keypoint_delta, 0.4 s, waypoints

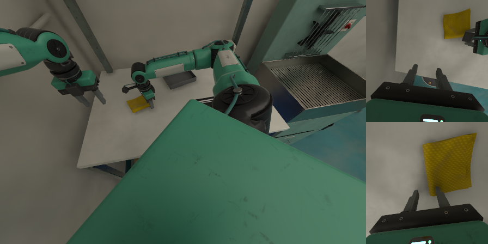R -195 558 478, 0 100 -1, -56 1 83, 45. L -348 367 324, 0 100 0, 97 0 24, 50. Camera 584, 0 85 53, 100 0 0

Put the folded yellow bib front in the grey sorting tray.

R472470499506500493499501505 L500500500
